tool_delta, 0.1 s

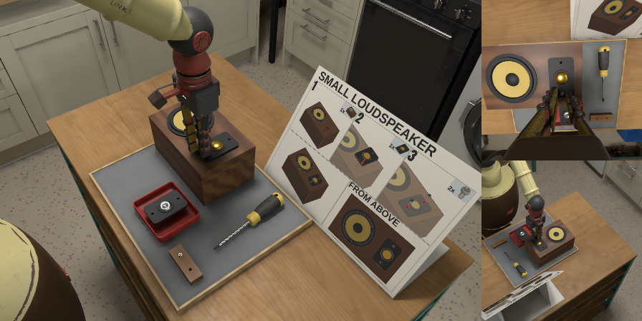R -88 646 633, 0 100 0, 60 0 -80, 18. Camera 803, 0 74 67, 100 0 0

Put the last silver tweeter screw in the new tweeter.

R499501489
